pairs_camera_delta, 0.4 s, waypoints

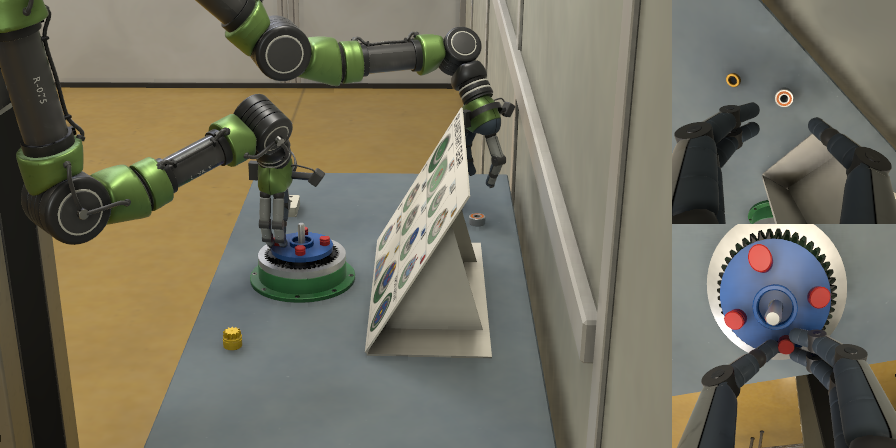R -99 19 1909, 2 92 40, -20 39 -90, 10, tips 0 -14 146, 12 14 147, -12 13 147. L 272 -95 2106, 2 92 40, 54 32 -78, 51, tips 0 35 145, 12 -34 146, -12 -33 147. Base. Camera 852, -2 -92 -39

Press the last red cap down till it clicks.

R: position x=+0 y=-2 z=+0 grip=-10 thumb thumb_x=+0 thumb_y=+7 thumb_z=-2 index index_x=+0 index_y=-4 index_z=-1 middle middle_x=+0 middle_y=-5 middle_z=-2 | L: position x=+0 y=+0 z=+0 grip=+1 thumb thumb_x=+0 thumb_y=+0 thumb_z=+0 index index_x=+0 index_y=+0 index_z=+0 middle middle_x=+0 middle_y=+0 middle_z=+0 | base forward=+0 left=+0 turn_left=+0.0
